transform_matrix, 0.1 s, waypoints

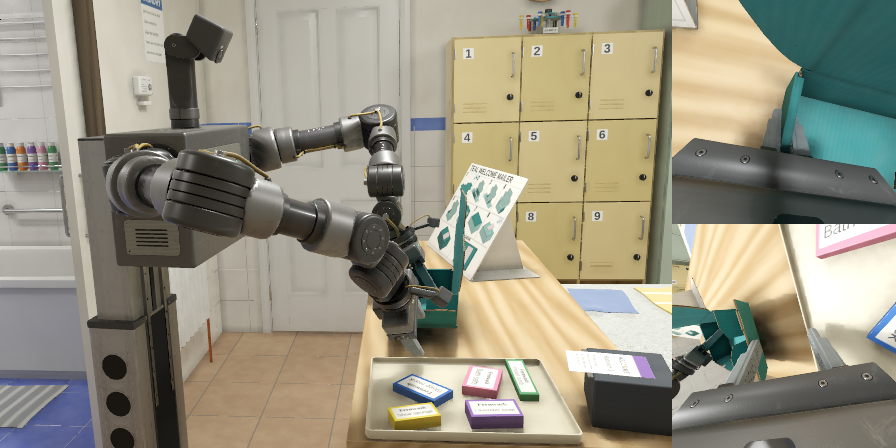R 572 -217 62, 24 62 -75, 2 -77 -63, 65. L 582 153 29, 51 -1 -86, 7 -100 5, 9. Base. Camera 644 -1244 472, -20 96 -20, 98 20 -3
right matrix: 0.969 0.019 0.245 0.572 -0.141 -0.772 0.619 -0.217 0.201 -0.635 -0.746 0.062; gripper: 0.065
left matrix: 0.856 0.069 0.512 0.582 0.085 -0.996 -0.008 0.153 0.510 0.051 -0.859 0.029; gripper: 0.009
base: 0.000 0.000 0.000

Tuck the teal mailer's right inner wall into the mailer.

right matrix: 0.969 0.020 0.244 0.572 -0.167 -0.674 0.720 -0.173 0.179 -0.739 -0.650 0.079
left matrix: 0.846 0.064 0.529 0.583 0.056 -0.998 0.031 0.150 0.530 0.003 -0.848 0.025; gripper: 0.000
